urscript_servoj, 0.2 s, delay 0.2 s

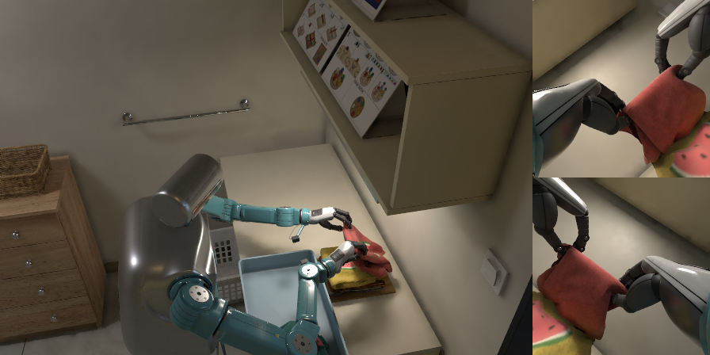R joints 71 26 -82 100 -28 -53 92, 642 -3 181, 77 26 -58, 55 19 81, 4, tips 17 40 122, 21 60 125, 4 59 125. L joints 39 31 -38 108 -16 -32 55, 641 132 182, 78 -23 -58, -55 17 -82, 4, tips 17 -40 123, 22 -60 125, 4 -59 124. Torso joints 261. Base. Camera 136 -1081 1378, 14 79 -60, 98 -20 -3
servoj([1.2380, 0.4501, -1.4347, 1.7390, -0.4952, -0.9289, 1.6047]) # right
rq_move(243) # right
set_thumb([0.017, 0.040, 0.122]) # right
set_index([0.021, 0.060, 0.125]) # right
set_middle([0.004, 0.059, 0.125]) # right
servoj([0.6729, 0.5483, -0.6571, 1.8893, -0.2728, -0.5643, 0.9525]) # left
rq_move(244) # left
set_thumb([0.017, -0.040, 0.123]) # left
set_index([0.022, -0.060, 0.125]) # left
set_middle([0.004, -0.059, 0.124]) # left
set_torso([0.261])
set_base([0.000, 0.000, 0.0000])

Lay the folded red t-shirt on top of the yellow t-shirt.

servoj([1.1955, 0.4744, -1.4701, 1.8156, -0.5274, -0.9930, 1.6133]) # right
rq_move(255) # right
set_thumb([0.017, 0.054, 0.117]) # right
set_index([0.020, 0.048, 0.121]) # right
set_middle([0.004, 0.054, 0.122]) # right
servoj([0.5731, 0.5637, -0.6397, 1.9688, -0.3150, -0.5849, 0.9594]) # left
rq_move(255) # left
set_thumb([0.017, -0.054, 0.118]) # left
set_index([0.021, -0.047, 0.120]) # left
set_middle([0.005, -0.054, 0.122]) # left
